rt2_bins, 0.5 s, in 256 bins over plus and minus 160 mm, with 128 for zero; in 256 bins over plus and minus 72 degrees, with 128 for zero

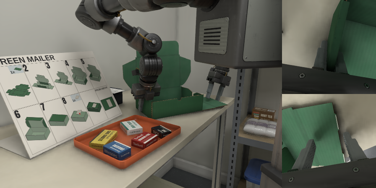R 553 -147 30, -5 30 -95, 18 -94 -30, 56. L 485 230 24, 41 6 -91, 19 -98 3, 9. Base. Camera -412 444 308, 95 -22 -23, -23 -97 -1

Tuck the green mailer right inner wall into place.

0 125 142 136 126 128 128 126 128 128 128 127 128 128 253 128 128 128
